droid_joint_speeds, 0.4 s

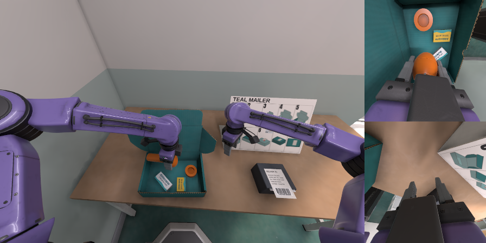R joints 102 52 76 108 -45 -115 47, 459 -229 107, -12 -13 -98, 71 -70 0, 51. L joints 123 27 63 118 -44 -81 1, 386 52 123, 0 2 -100, -98 21 1, 54. Torso joints 694. Base. Head 1 45. Camera 132 0 613, 71 1 -70, 1 -100 0

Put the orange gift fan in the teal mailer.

[0.00, 0.00, 0.00, 0.00, -0.01, 0.00, 0.00, 0.45, -0.37, -0.13, -0.16, -0.10, -0.48, 0.26, 0.02, 0.53, 0.001, 0.000, 0.000, 0.000, 0.00, 0.00]
